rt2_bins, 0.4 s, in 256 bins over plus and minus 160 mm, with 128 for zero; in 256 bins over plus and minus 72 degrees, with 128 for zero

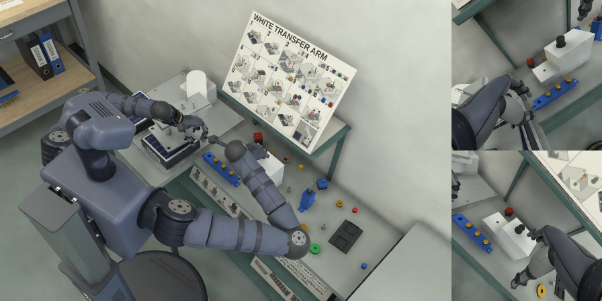R 460 -220 950, 0 0 -100, 100 0 0, 96, tips 15 -12 123, 21 106 124, 4 106 125, -13 107 122, -28 104 102. L 494 32 887, -6 -18 -98, -93 35 -1, 27, tips 14 -26 125, 24 -68 125, 6 -68 125, -10 -40 66, -21 -39 60. Base. Camera -285 -642 2101, 51 36 -78, 55 -83 -2

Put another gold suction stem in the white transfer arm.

0 128 128 128 128 128 128 0 128 128 128 128 128 128 128 128 128 128 128 128 128 128 128 137 86 86 128 129 130 183 128 128 128 128 128 128 128 128 128 128 128 128 128 128 128 128 128 128
